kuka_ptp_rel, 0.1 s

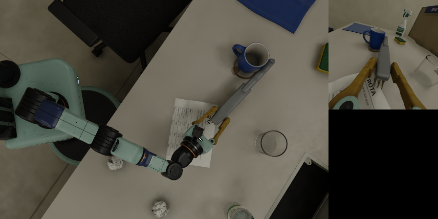R joints 36 79 35 -96 -68 -111, 572 -121 73, 79 56 -25, 58 -82 0, 35. Torso joints 567. Camera 397 -168 1000, 1 11 -99, 98 -19 -1

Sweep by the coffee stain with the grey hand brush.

PTP_REL {A1 -0.18, A2 0.71, A3 -1.28, A4 -0.65, A5 -1.63, A6 0.36}
GRIP(0.2)
